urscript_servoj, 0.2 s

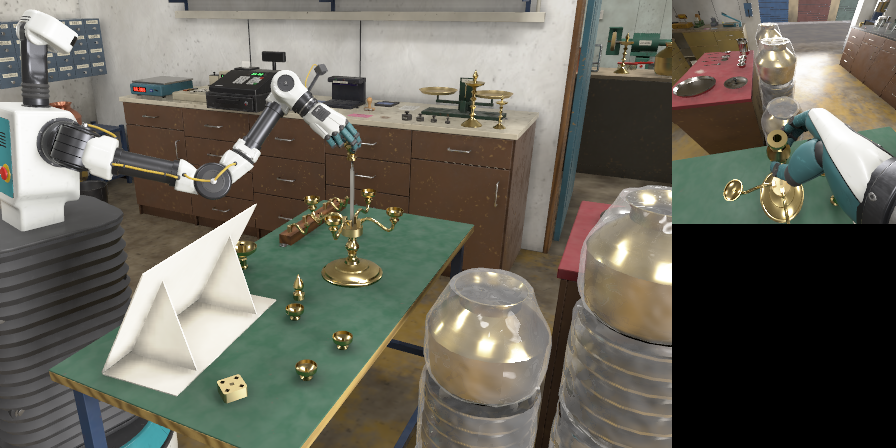R joints 69 36 75 -12 -99 82, 591 -613 380, 57 -13 -81, -22 -98 0, 30, tips 15 22 124, 24 69 125, 6 66 125, -10 43 56, -22 42 51. Torso joints 238. Base. Camera -533 -1572 740, 69 62 -37, 67 -75 -1
servoj([1.2116, 0.6255, 1.3083, -0.2165, -1.7292, 1.4354])
rq_move(175)
set_thumb([0.015, 0.022, 0.124])
set_index([0.024, 0.069, 0.125])
set_middle([0.006, 0.066, 0.125])
set_ring([-0.010, 0.043, 0.056])
set_little([-0.022, 0.042, 0.051])
set_torso([0.238])
set_base([0.000, 0.000, 0.0000])

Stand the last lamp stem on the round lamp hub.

servoj([1.1816, 0.6349, 1.3159, -0.1996, -1.7128, 1.4560])
rq_move(214)
set_thumb([0.017, 0.036, 0.121])
set_index([0.023, 0.061, 0.123])
set_middle([0.006, 0.060, 0.123])
set_ring([-0.011, 0.044, 0.055])
set_base([0.000, 0.000, 0.0005])
